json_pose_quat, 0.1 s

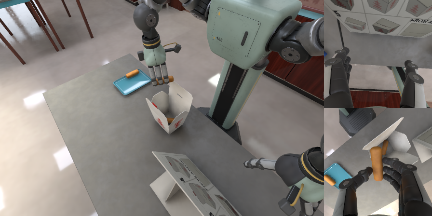R 496 -51 1082, -6 13 -99, 51 86 8, 23, tips 0 -22 144, 23 19 146, 0 19 146, -23 18 146. L 517 449 1069, 0 0 -100, 0 -100 0, 126, tips 0 76 145, 23 -74 147, 0 -74 147, -23 -74 147. Base. Camera 789 358 1531, -36 -50 -79, -78 62 -4
{"right": {"position": [0.496, -0.051, 1.082], "rotation": [0.048, -0.263, -0.962, -0.057], "gripper": 0.023, "thumb": [0.000, -0.022, 0.144], "index": [0.023, 0.019, 0.146], "middle": [0.000, 0.019, 0.146], "ring": [-0.023, 0.018, 0.146]}, "left": {"position": [0.517, 0.449, 1.069], "rotation": [0.001, 1.000, 0.000, -0.001], "gripper": 0.126, "thumb": [0.000, 0.076, 0.145], "index": [0.023, -0.074, 0.147], "middle": [0.000, -0.074, 0.147], "ring": [-0.023, -0.074, 0.147]}, "base": [0.000, 0.000, 0.000]}

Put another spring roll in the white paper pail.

{"right": {"position": [0.497, -0.016, 1.080], "rotation": [0.054, -0.290, -0.952, -0.081], "gripper": 0.008, "thumb": [0.000, -0.017, 0.143], "index": [0.023, 0.017, 0.146], "middle": [0.000, 0.017, 0.145], "ring": [-0.023, 0.016, 0.146]}}
